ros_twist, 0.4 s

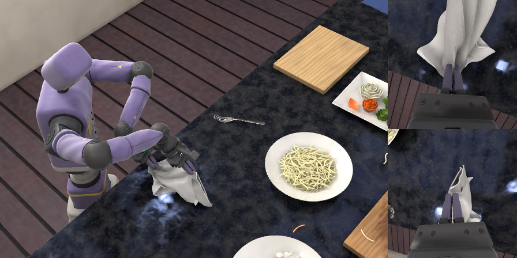R 433 -210 136, 46 -17 -87, -53 -84 -11, 2. L 302 -116 49, 47 -17 -87, -51 -85 -12, 3. Camera 503 -1168 1440, -3 66 -75, 100 -3 -6

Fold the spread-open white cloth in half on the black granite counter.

right_twist: {linear: {x: -0.020, y: -0.063, z: 0.080}, angular: {x: 0.11, y: 0.23, z: -0.01}}
right_gripper: {position: 0.000}
left_twist: {linear: {x: -0.041, y: -0.052, z: 0.117}, angular: {x: 0.05, y: 0.27, z: -0.07}}
left_gripper: {position: 0.000}
